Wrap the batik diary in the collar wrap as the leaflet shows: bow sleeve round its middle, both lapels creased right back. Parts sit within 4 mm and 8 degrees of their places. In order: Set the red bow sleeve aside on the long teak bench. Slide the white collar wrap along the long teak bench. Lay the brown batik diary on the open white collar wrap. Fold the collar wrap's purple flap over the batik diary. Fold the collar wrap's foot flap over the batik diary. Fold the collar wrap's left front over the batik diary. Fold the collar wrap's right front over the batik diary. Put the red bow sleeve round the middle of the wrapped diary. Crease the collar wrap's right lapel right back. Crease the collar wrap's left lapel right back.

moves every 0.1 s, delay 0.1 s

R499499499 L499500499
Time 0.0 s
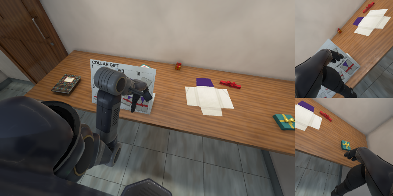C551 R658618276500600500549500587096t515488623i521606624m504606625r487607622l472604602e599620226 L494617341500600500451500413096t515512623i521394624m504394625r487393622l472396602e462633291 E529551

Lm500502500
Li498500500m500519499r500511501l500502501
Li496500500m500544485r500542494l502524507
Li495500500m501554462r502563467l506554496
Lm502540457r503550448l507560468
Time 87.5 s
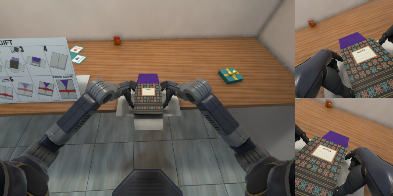C553 R523633349464593501502500600062t513494623i515597626m506544574r490540566l479539560e592620272 L485634349536593500501499400061t513505624i515402626m506457574r490459566l479461560e412618276 E500554

Ri507496501
Li507501501
Li507502501
Ri507495502
Ri507494502 Li507502501
Lt513500500i507503501
Ri507494502
Li507503501
Li507503501
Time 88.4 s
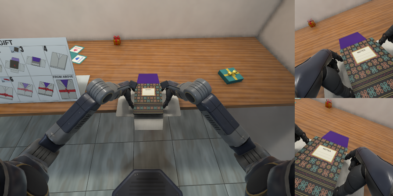C553 R523633349464593501502500600062t513493623i515596626m506544574r490540566l479539560e592620272 L485634349536593500502499400062t513506624i515403626m506457574r490459566l479461560e412618276 E500554

Li507504501
Ri508496501
Rt514502501i508497501 Li506505502
hold
Ri508498501 Li506506502
hold
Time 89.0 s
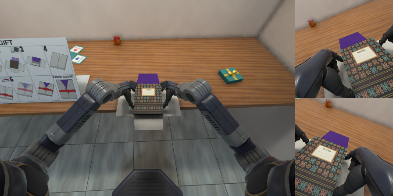C553 R523633349464593501502500600062t513493624i516596626m506544574r490540566l479539560e592620272 L485634349535594500502500400062t513507623i515405626m506457574r490459566l479461560e412618276 E500554

hold
Li507505501
Ri507498501 Li507504501
hold
Ri507499500
Lt514498501
hold
Li507505502
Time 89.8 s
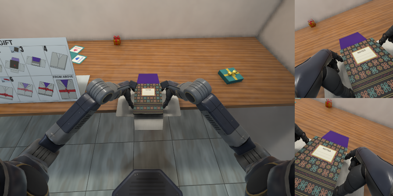C553 R523633349464593501502500600062t513493624i516596626m506544574r490540566l479539560e592620272 L485634349535594500502500400062t513507624i515404626m506457574r490459566l479461560e412618276 E500554

Ri507497501
Ri507496502
Li507504501
Ri507495502 Li507503501
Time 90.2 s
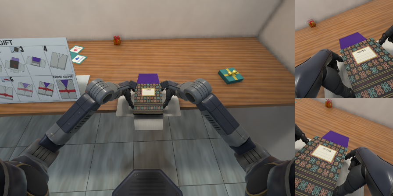C553 R523633349464593501502500600062t513493624i516596626m506544574r490540566l479539560e592620272 L485634349535594500502500400062t513507624i515405627m506457574r490459566l479461560e412618276 E500554

Ri506495501 Li507502500
hold
R490499496 Li507501500
Li507502501
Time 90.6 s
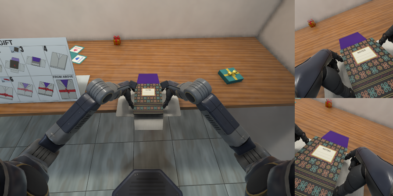C553 R523633349464593501502500600062t513493624i515596626m506544574r490540566l479539560e592620272 L485634349535593500501499400062t513507624i515404626m506457574r490459566l479461560e412618276 E500554

Lt514498500
Ri506495502 Li507504502
Ri506494502
Li507505502
Rt514502500i506495501
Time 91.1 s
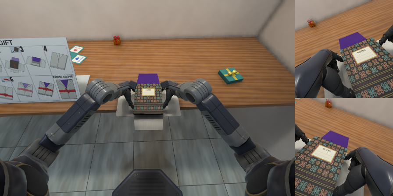C553 R523633349464593501502500600062t513492624i515595627m506544574r490540566l479539560e592620272 L485634349535594500501499400062t514507623i515405627m506457574r490459566l479461560e411618276 E500554

hold
Ri506496501 Li507503501
Li507502501
Ri506496501 Li507501501
Li507501500
Li507500500
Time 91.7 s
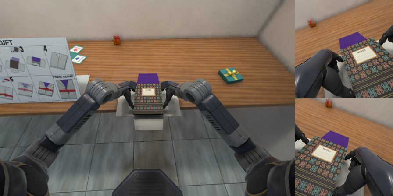C553 R523633349464593501502500600062t513493623i515596626m506544574r490540566l479539560e592620272 L485634349535594500501500400062t514507623i515405627m506457574r490459566l479461560e411618276 E500554

Li507499500
Li507497500
Li507495499
Ri506495502 Li507494499
Ri506494502 Li507494499
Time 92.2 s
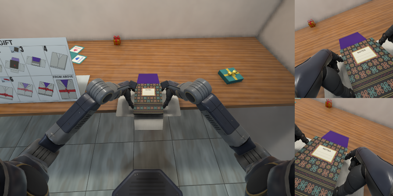C553 R523633349464593501502500600062t513493623i515596626m506544574r490540566l479539560e592620272 L485634349535594500501499400061t514506624i515403626m506457574r490459566l479461560e411618276 E500554

Li507494498
Li507494498
Ri506495501
Li507493498
Ri506496501 Li507492498
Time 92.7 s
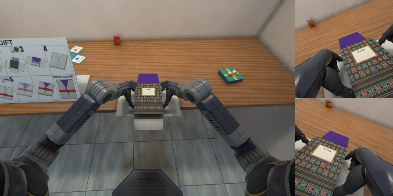C553 R523633349464593501502500600062t513493623i515596626m506544574r490540566l479539560e592620272 L485634349535594500501499400061t513505624i515402626m506457574r490459566l479461560e411618276 E500554

hold
Li507491497
Rt514501501
Ri506494502
Lt515501500i508491497
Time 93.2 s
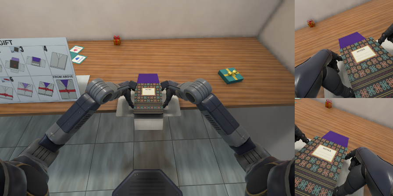C553 R523633349464593501502499600061t513494624i515597626m506544574r490540566l479539560e592620272 L485634349535594499501499400061t513504624i515400625m506457574r490459566l479461560e411618276 E500554

hold
R489501496 L509501497i507491497
R489506497i506495501 L509506499501502497500
R489510498i506496501 L509510500t515502500
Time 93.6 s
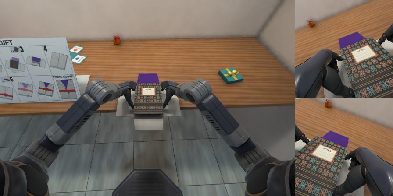C553 R523634350464593501502499600061t513494624i515596626m506544574r490540566l479539560e591621272 L485634349536593500501499400061t513503624i515399625m506457574r490459566l479461560e411619275 E500554

R489511497 L509510498i507491497
R489509496t514501500 L510508497
R489506495t515501500 L510506497i507491497
R489504495499498502500 L510504496
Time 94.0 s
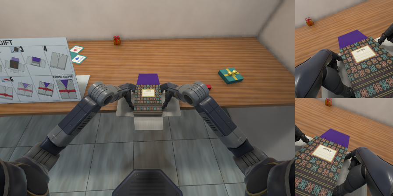C553 R523638350464593501502499600061t514494624i515597626m506544574r490540566l479539560e590622270 L485638350536593500500500400061t513504624i515399625m506457574r490459566l479461560e412620273 E500554

hold
Ri506495502 L510504496
Ri506494502
Li506492497
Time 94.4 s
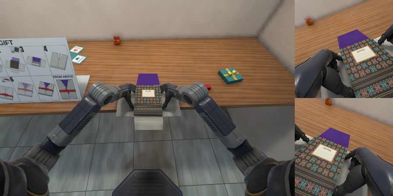C553 R523639350464593501502500600061t514494624i515597626m506544574r490540566l479539560e590622270 L485639350537593499500499400062t514504624i516398625m506457574r490459566l479461560e412620274 E500554

R491501495t515497499i507499500 L508503496t515505499i507488496
R498501495i507501500 L501503496t515505498i507487495
R505500496i506502500 L494502496i506489496e496502491
R508499497i504502500 L492500497
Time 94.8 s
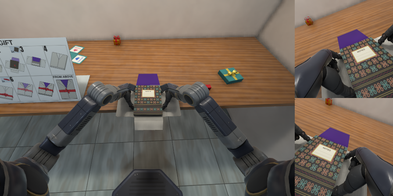C553 R524639350464593500501500600063t519493624i519597626m506544574r490540566l479539560e591622268 L484639350537593499499499400069t519507624i519390622m506457574r490459566l479461560e411620272 E500554

R509495498t508499499 L491495498t509502500i501497499
R508488499t503499499i495505498 L491488499t504501500i495505502
R508481499t494498501i494506498 L493481499t497501500i494508503
R505476499t491497500i495505498e509488513 L495476500t490502500
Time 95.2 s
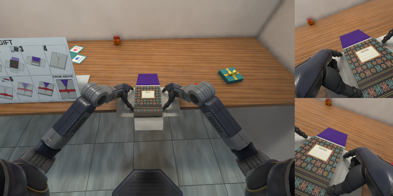C553 R527635349463593500501500600067t528491623i519602625m506544574r490540566l479539560e593621269 L480636350538592500499500400072t529509623i519389622m506457574r490459566l479461560e409619271 E500554

R502476499t490498500e509487515 L498476499t490503500i498504501
R501486500t493499500 L499486499t493502500
L500496499
R500499499 Lt497500500
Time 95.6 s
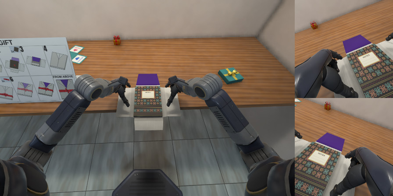C553 R528628349463593500501500600070t516488623i516602625m506544574r490540566l479539560e595618272 L479628349538593500499500400072t517512623i515395624m506457574r490459566l479461560e407616275 E500554

hold
hold
hold
L500499499
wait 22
R492498493501507501500t499512502i499494501 L501497518500507502500t500495501i499513502
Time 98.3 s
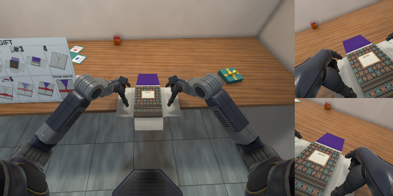C553 R528628349463593500501500600070t515488623i516602625m506544574r490540566l479539560e595618272 L479628349538593500499500400072t515512623i515394623m506457574r490459566l479461560e407616275 E500554

R484497486501514503500t499516501i499488501 L503495539501515504500t500489501i499519497e495472538
R477500482501519504500t500516497 L504498554501521504500t500488501i500516495e499465547
R474504480502522505500t500512491i500495498 L505501561502523504500t500489498i501513484e510465548
R475507480502521505500t501512484i500494490 L505502559502522504500t500489493i501511486e519468545
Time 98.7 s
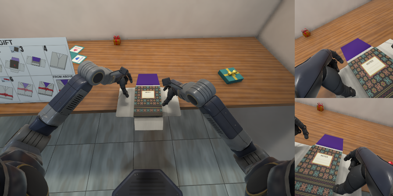C553 R519628343459590512527499596045t515507620i515590626m506544574r490540566l479539560e586624270 L481628371530595490471500404047t515499624i515417617m506457574r490459566l479461560e408602293 E500554

R477508481502519504500t501507488i501490484 L504504554503521504500t500487485i501510490e527471541
R480509483502517504500t500504493i501492485 L504506548503519504500t501489485i501508497
R484510486501515503500t500505498i500496501m500500499r500500499l500500499 L504508540503516503500t501489489
R488511490501512503500t500501499i500500499m500500501r499500500l500500499 L504510532502513503500t500495498i500501500
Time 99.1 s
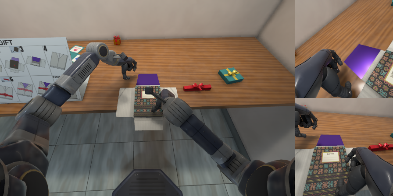C553 R511631337458588524549499587032t516515609i516579610m506544574r490540566l479539560e575630267 L482630390522596485447499415028t516485609i517428607m506457574r490459566l479461560e422591309 E500554

R493507494501507502500t500502500i500496497m500500499r500500499 L502507519501508502500t500497500i501505499m500500499r500500499l500500499
Rt500506500i501491494m500500497r500500497l500501498 Lt500499499i500501500m500499500r500501500l501500500
Rt500498499i500501497m500500501r500500501l500500501 Lt501496498m500500501
Rt500497499m500500502l500500501 Lt501498499i500500501m500500501
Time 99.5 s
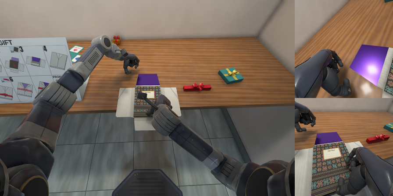C553 R508634335459586529557500582024t516520608i516573609m506544572r490540564l479539558e573631265 L483633397519597484439499421021t516480607i517431607m506456574r490460566l479461560e428588313 E500554

Rm500500502r500500502 Lt500494498i501506498m500500498r500499498l500500498
Lt500499500i500499500m500500499r500499500l499500500
hold
R501499499 L501499498t500501501i499497501m500500501l500500501
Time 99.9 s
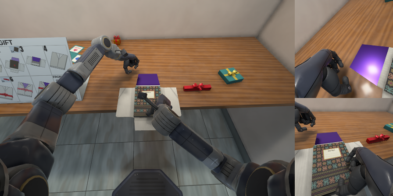C553 R508634335459587529557500582031t516516607i516578608m506544574r490540566l479539559e573631265 L483633397519597485439499421017t517476606i517432607m506456573r490460565l478461559e428588313 E500554

hold
hold
hold
R500508499500501500500
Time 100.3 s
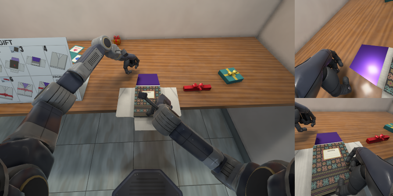C553 R509634335459587529557500582031t516515607i516579608m506544574r490540566l479539559e573631265 L483633397519597485439499421018t517476607i517430607m506456574r490459566l479461560e428588313 E500554

R499515499e500503492 L500501499
R499513499e501502493 L500511499
R500508499 L501520499
R501504498503500500500 L501515499
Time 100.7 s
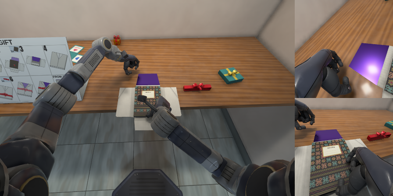C553 R508639335459586529557499582031t516515607i516578608m506544574r490540566l479539559e573632262 L483638397519597484439499421018t517476607i517430607m506456574r490459566l479461560e429590312 E500554

R501502498506500500500 L500506499
R500502498507500500500 L501507498
R500501498506500500500 L502511497
R500501499504500500500t499499501 L501508498
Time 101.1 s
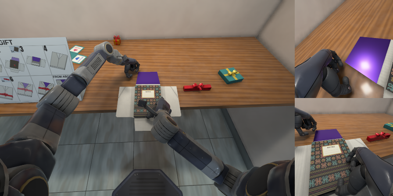C553 R508639335459584537557493582031t517516607i516578608m506544574r490540566l479539559e574632257 L484642396519597484439499421018t517476607i517430607m506456574r490459566l479461560e430592312 E500554

R500501499t498499501 L500502499
hold
hold
hold
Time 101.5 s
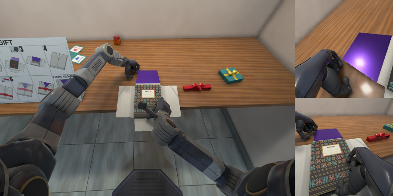C553 R508639335459583538557492581031t516515608i516578608m506544574r490540566l479539559e575632256 L484642396519597485439499421018t517476607i517430607m506456574r490459566l479461560e430592312 E500554

L509500492
L516500487
R500500500498500499500 L512499490
R500500501494500500500e484504497
